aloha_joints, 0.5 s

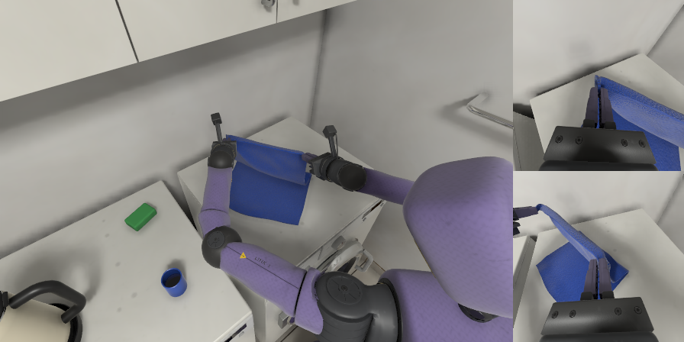R joints 90 -8 -80 73 -153 52 60, 481 209 182, 75 55 -37, 59 -80 0, 2. L joints 77 72 -60 68 -106 30 6, 526 462 184, 92 15 -37, 16 -99 0, 3. Torso joints 315. Camera -95 271 707, 69 11 -72, 13 -99 -3
[1.339, 1.251, -1.045, 1.182, -1.844, 0.518, 0.101, 0.04, 1.570, -0.137, -1.404, 1.279, -2.677, 0.906, 1.045, 0.03, 0.315]

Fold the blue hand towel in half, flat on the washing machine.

[1.609, 0.772, -1.095, 0.661, -2.551, 0.488, 0.602, 0.00, 1.664, -0.281, -1.334, 0.747, -2.690, 0.568, 0.939, 0.00, 0.314]
